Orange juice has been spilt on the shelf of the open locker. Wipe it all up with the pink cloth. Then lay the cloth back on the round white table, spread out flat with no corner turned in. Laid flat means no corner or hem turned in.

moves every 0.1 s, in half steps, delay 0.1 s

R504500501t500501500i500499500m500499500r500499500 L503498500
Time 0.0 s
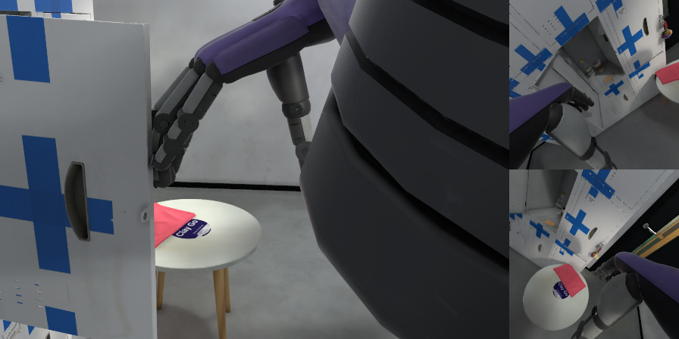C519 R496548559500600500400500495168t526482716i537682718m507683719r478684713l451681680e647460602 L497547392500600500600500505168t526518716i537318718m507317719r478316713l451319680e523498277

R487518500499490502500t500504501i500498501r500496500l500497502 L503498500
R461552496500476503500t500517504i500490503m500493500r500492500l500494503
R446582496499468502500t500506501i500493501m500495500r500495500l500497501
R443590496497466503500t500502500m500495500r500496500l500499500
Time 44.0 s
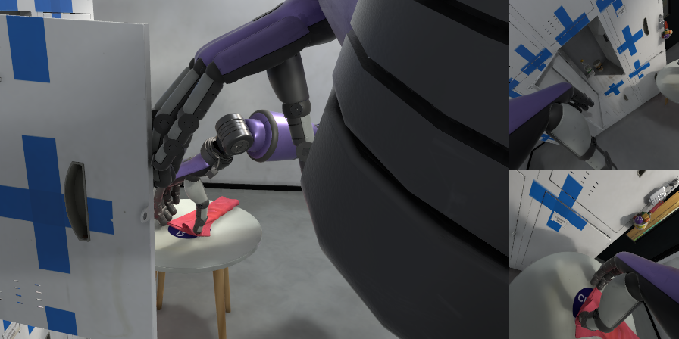C519 R451644532500599510406496535086t527526717i537637719m507638719r478638713l452642691e588584579 L497547392500600500600500505168t526518716i537318718m507317719r478316713l451319680e523498277

R489504438t503495500i500503500m500503500r500503500l500503500e464528456
R488504440r500503500e464526456
R486504439t503495501i500503500m500503500r500504500l500503500e464528453
R489504438t503496501
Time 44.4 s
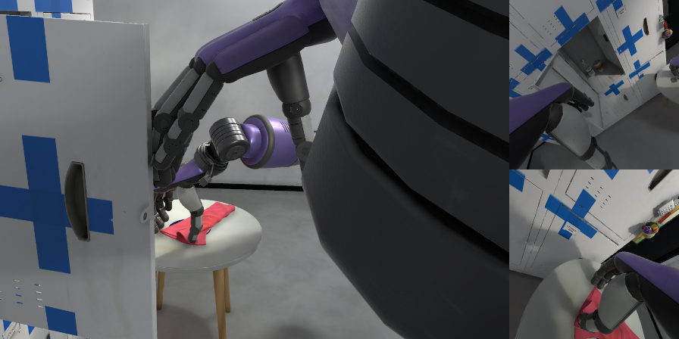C519 R448644520500599510406496535094t527521717i537640719m507641719r478642713l452645691e581588572 L497547392500600500600500505168t526518716i537318718m507317719r478316713l451319680e523498277

R491504443i500502500
R494504464
R499504486t503500500
Rt503501500
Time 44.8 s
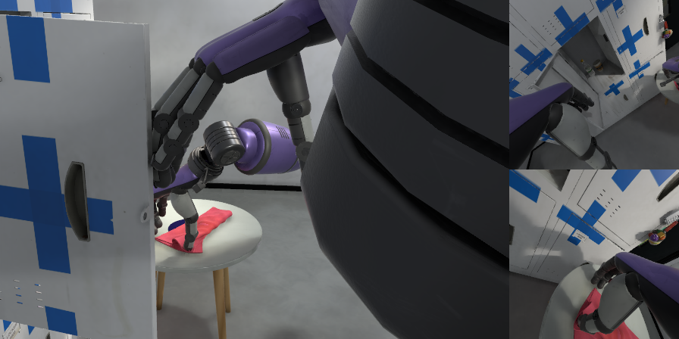C519 R446644512500599510406497535098t527518718i537642719m507642719r478643713l452646691e576591566 L497547392500600500600500505168t526518716i537318718m507317719r478316713l451319680e523498277

Rt503502500
R501500498t503502500
R502482501
R503458505t502503500
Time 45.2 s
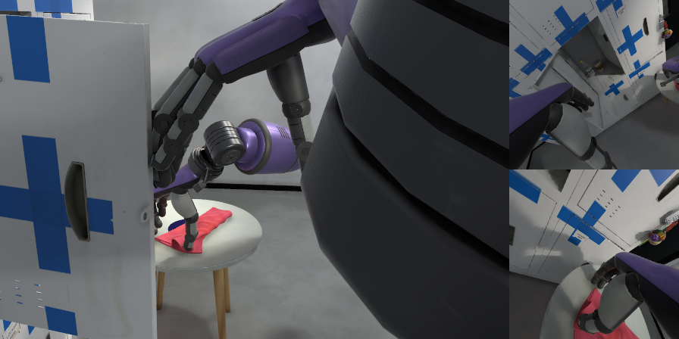C519 R446643512500600510406496534096t529520718i537642719m507642719r478643713l452646691e577590567 L497547392500600500600500505168t526518716i537318718m507317719r478316713l451319680e523498277

R510430519t499502500
R517418533t498501500r500499500l500499500e495468525
R523426551498496499500t498504500i500498500m500499500e508460541
R526440562497492500500t498503500i500497500m500497500r500497500l500497500e525460550
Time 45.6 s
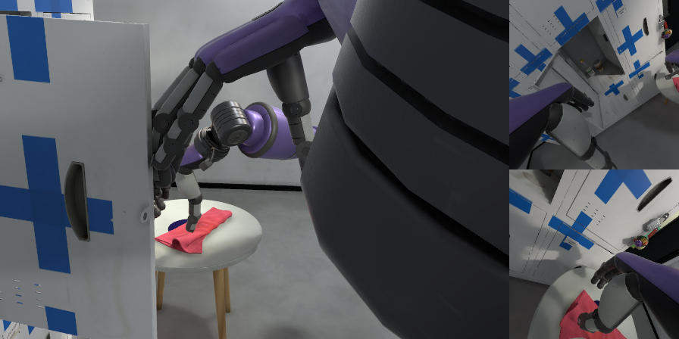C519 R449627519497599510406494533093t527523718i537642719m507642719r478643713l452646691e579584574 L497547392500600500600500505168t526518716i537318718m507317719r478316713l451319680e523498277

R533460575496488502500t499506500i500497500m500498500r500496500l500497500e551456564
R538474588496484502500t500516498i500492499m500495499r500493500l500494500
R540480595497482503500t500504500i500495500m500495500
R540484595496482505500t500502500i500496500m500495500r500495500l500496500
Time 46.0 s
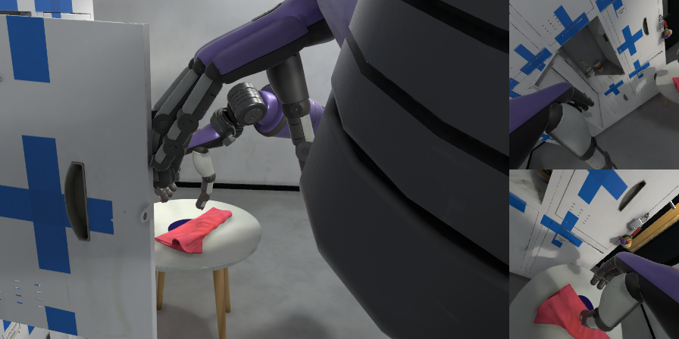C519 R456621536494600508403492521075t527535717i537634719m507636719r478636713l452639691e596570592 L497547392500600500600500505168t526518716i537318718m507317719r478316713l451319680e523498277

R538486588496484505500i500496501m500496501r500496500l500496500
R535486582496486505500t500499500i500500501m501500500
R532488574497490503500t500499500i500499500m500498500r500498500l500499500
R526490559499492502500t500503501i500495500m500495500r500496500l500496500e532432527
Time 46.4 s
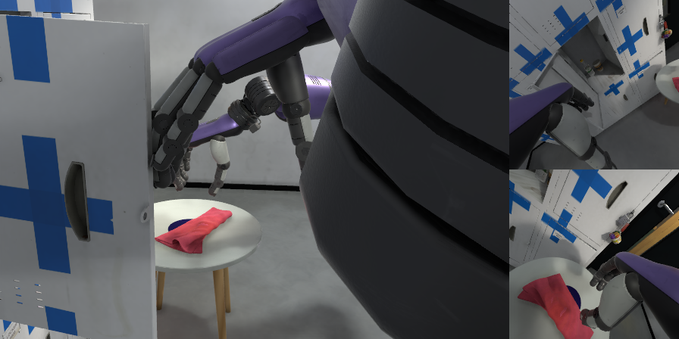C519 R462618552489599504401488508075t527532717i537633720m507634719r478632713l452636691e614547607 L497547392500600500600500505168t526518716i537318718m507317719r478316713l451319680e523498277

R522494548500494500500t500504500
R522494548500496500500t500504500m500496500
R527492549500498500500t500511498i500494499m500497499e511428515
R525490548502498501500t499503500i500496500m500496500r500496500l500496500e498402512
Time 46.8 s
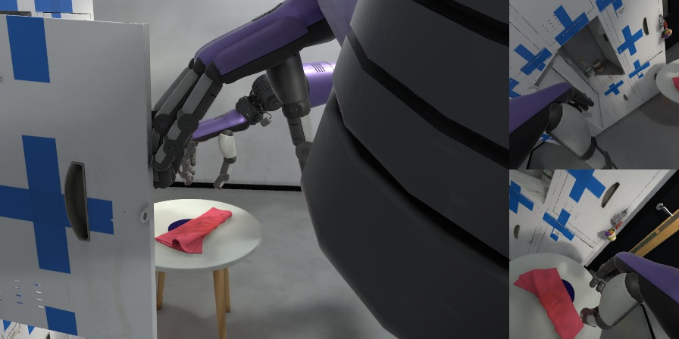C519 R466617561487599502401487503062t527538717i537626719m507627719r478629713l452632691e619523612 L497547392500600500600500505168t526518716i537318718m507317719r478316713l451319680e523498277

R523488541503496500500t500499500i500499500m500499500e490416505
R520488535500496500500t500507499i500495499m500497499e494452500
R516490527499496502500t500499500i500499500m499500500e494478498
R513490524500496503500t500506500i500496500m500498500e500490500
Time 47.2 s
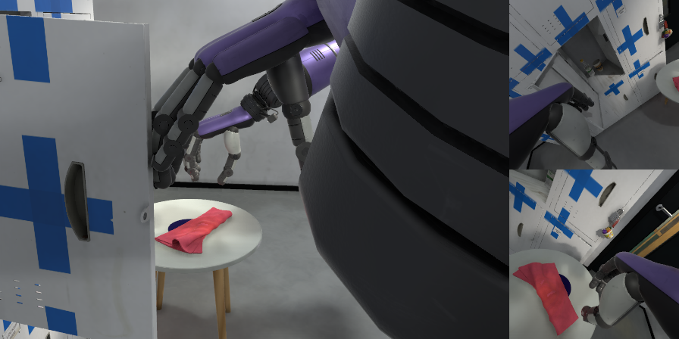C519 R469617568487599501401487498053t527543717i537621719m507624718r478625713l452628691e616496612 L497547392500600500600500505168t526518716i537318718m507317719r478316713l451319680e523498277

R515490523500496503500t500496501i500502501m500501501e500500500
R516494521500496500500i500502500m500499500e497506500
R516498521500496500500t500497500e499508502
R515494531500494500500t500501500i500498500r500496500l500496500e496496499
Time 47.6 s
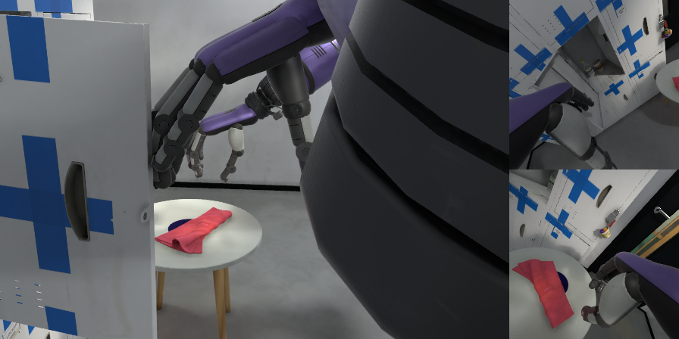C519 R471615573485599500401485494057t526540717i537623719m507624719r478625713l452628691e618488611 L497547392500600500600500505168t526518716i537318718m507317719r478316713l451319680e523498277

R524492546499490502500t500510498i500494499m500498499
R529492559499488502500t500501500i500499500m501500500
R524490552499492502500t501510498i500496499m501497500
R513492524500498500500t500498501i500501501m500499501
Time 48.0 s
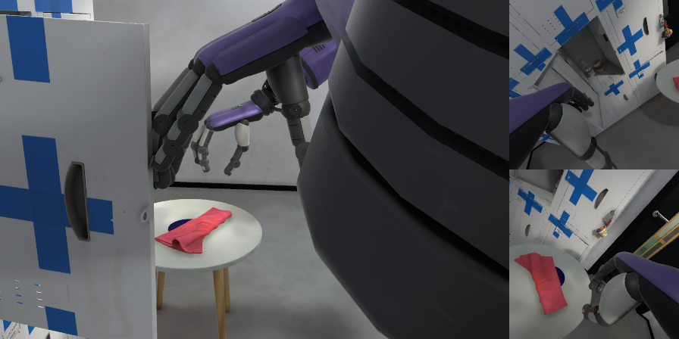C519 R475613584482598496403481486048t527546716i537619719m507623719r478621713l452625691e618474607 L497547392500600500600500505168t526518716i537318718m507317719r478316713l451319680e523498277

R507500504503500497500t500502500i500498500
Rt500510498i500494499m500497499
Rt500497501i500501500m500498500
R502496494503498500500t499489502i500508501m500504501r500505500l500505500
